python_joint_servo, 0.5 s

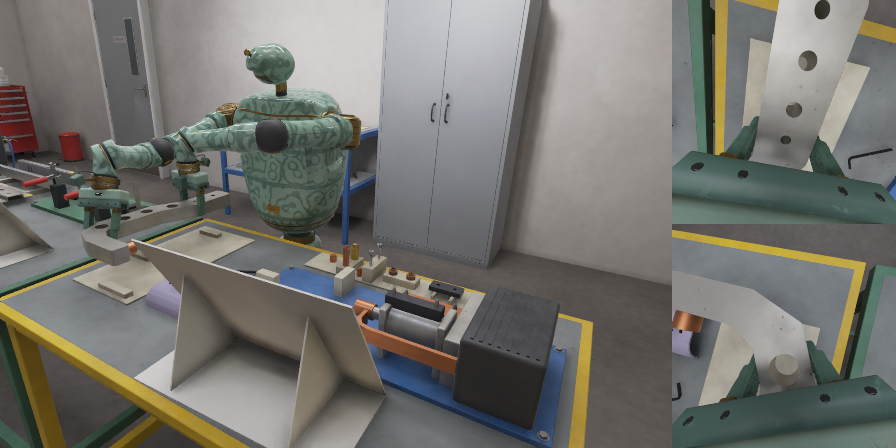R joints 82 12 -55 53 82 -93 -147, 718 -117 105, 37 18 -91, 44 -90 0, 57. L joints 105 -3 -99 85 126 -98 116, 436 -89 101, -1 0 -100, 2 100 0, 60. Torso joints 281. Base. Camera 1293 927 545, -80 -47 -36, -51 86 2
right.servo_j([1.436, 0.209, -0.961, 0.920, 1.434, -1.623, -2.564])
right.gripper.move(0.057)
left.servo_j([1.833, -0.059, -1.726, 1.475, 2.202, -1.707, 2.017])
left.gripper.move(0.060)
torso.move(0.281)
base.move(0.000, 0.000, 0.000)

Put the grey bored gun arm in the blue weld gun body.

right.servo_j([1.422, 0.270, -0.975, 1.074, 1.415, -1.696, -2.297])
right.gripper.move(0.047)
left.servo_j([1.848, 0.056, -1.697, 1.606, 2.206, -1.743, 1.896])
left.gripper.move(0.050)
torso.move(0.282)
